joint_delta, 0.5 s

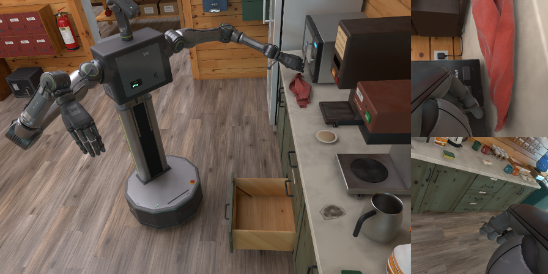R joints 46 71 117 73 -107 38, 568 -450 1261, 0 0 -100, 100 0 0, 114, tips 18 -13 147, 25 124 148, 5 125 149, -15 125 145, -33 123 122. L joints -17 79 74 28 -22 3, 437 982 945, 5 77 -64, -100 4 -4, 21, tips 18 -29 148, 18 -83 149, 8 -52 88, -12 -48 79, -25 -47 71. Torso joints 768. Camera 1554 -623 1947, -64 44 -63, 63 77 -10

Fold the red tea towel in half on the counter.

R500499499499500499500 L464605586645456500501t500501500i500500500m500500500r500500500l500500500
